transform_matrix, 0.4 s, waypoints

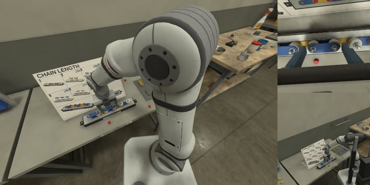R 329 304 916, 0 0 -100, 39 -92 0, 84. Base. Camera 0 144 1434, 64 -5 -77, -8 -100 0
matrix: 0.922 0.386 -0.002 0.329 0.386 -0.922 -0.001 0.304 -0.002 0.001 -1.000 0.916; gripper: 0.084
base: 0.000 0.000 0.000

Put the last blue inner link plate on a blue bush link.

matrix: 0.912 0.410 -0.001 0.333 0.410 -0.912 0.003 0.295 0.000 -0.003 -1.000 0.943
